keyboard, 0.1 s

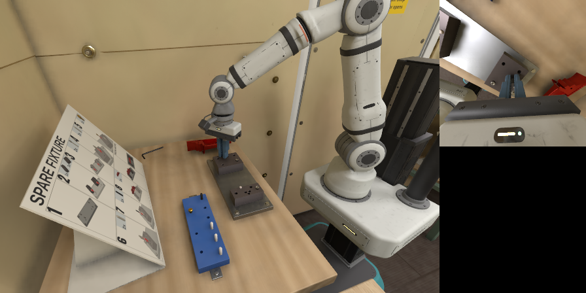R 3 408 609, 0 100 0, -85 0 53, 7. Camera 473, -1 53 85, 100 2 0

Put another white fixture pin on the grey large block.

> z14
